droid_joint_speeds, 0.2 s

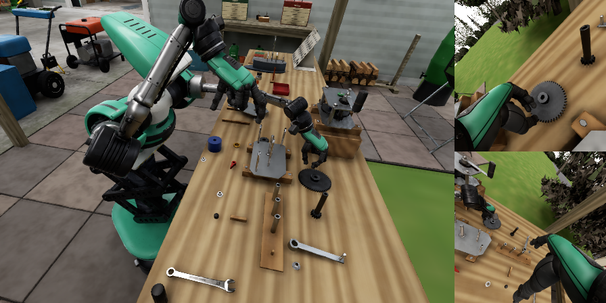R joints 135 42 -57 88 -100 115 -139, 522 -210 1180, 0 0 -100, 100 0 0, 96, tips 15 -12 123, 23 106 124, 6 106 125, -10 40 66, -21 39 60. L joints 113 11 -79 53 63 -73 39, 754 34 899, 0 0 -100, -100 6 0, 12, tips 15 -33 124, 24 -61 126, 6 -61 125, -9 -40 66, -21 -39 60. Torso joints 106. Base. Camera 662 -687 1447, -24 74 -62, 93 35 5

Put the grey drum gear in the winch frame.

[0.00, 0.00, 0.00, 0.00, 0.00, 0.00, 0.00, 0.00, 0.000, 0.000, 0.000, 0.000, 0.000, 0.000, 0.000, 0.000, 0.000, 0.000, 0.000, 0.000, 0.000, 0.000, 0.000, 0.03, -0.42, 0.13, -0.77, 0.19, 0.22, -0.73, 0.80, 0.000, 0.015, 0.000, 0.001, -0.014, 0.000, 0.000, -0.017, 0.000, 0.000, 0.000, 0.000, 0.000, 0.000, 0.000, 0.000, 0.000, 0.000, 0.00]
